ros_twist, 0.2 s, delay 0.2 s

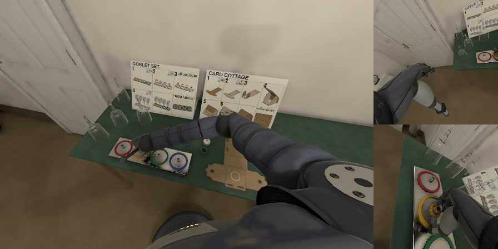R 521 78 18, 0 0 -100, 91 41 0, 20, tips 17 23 106, 17 70 108, 6 45 65, -10 43 57, -21 41 53. L 379 478 428, 0 0 -100, -100 0 0, 96, tips 15 12 123, 21 -106 124, 4 -106 125, -13 -107 122, -28 -104 102. Base. Head -20 51. Camera 121 -26 673, 59 -21 -78, -34 -94 0

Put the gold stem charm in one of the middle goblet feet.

right_twist: {linear: {x: -0.001, y: -0.001, z: 0.002}, angular: {x: 0.00, y: 0.00, z: 0.00}}
right_gripper: {position: 0.005}
right_thumb: {thumb_x: 0.000, thumb_y: 0.000, thumb_z: 0.000}
right_index: {index_x: -0.002, index_y: 0.005, index_z: 0.001}
right_middle: {middle_x: 0.000, middle_y: 0.000, middle_z: 0.000}
right_ring: {ring_x: 0.000, ring_y: 0.000, ring_z: 0.000}
right_little: {little_x: 0.000, little_y: 0.000, little_z: 0.000}
left_twist: {linear: {x: 0.000, y: 0.000, z: 0.000}, angular: {x: 0.00, y: 0.00, z: 0.00}}
left_gripper: {position: 0.096}
left_thumb: {thumb_x: 0.000, thumb_y: 0.000, thumb_z: 0.000}
left_index: {index_x: 0.000, index_y: 0.000, index_z: 0.000}
left_middle: {middle_x: 0.000, middle_y: 0.000, middle_z: 0.000}
left_ring: {ring_x: 0.000, ring_y: 0.000, ring_z: 0.000}
left_little: {little_x: 0.000, little_y: 0.000, little_z: 0.000}
cmd_vel: {linear: {x: 0.000, y: 0.000}, angular: {z: 0.00}}
head: {pan: 0.00, tilt: 0.00}
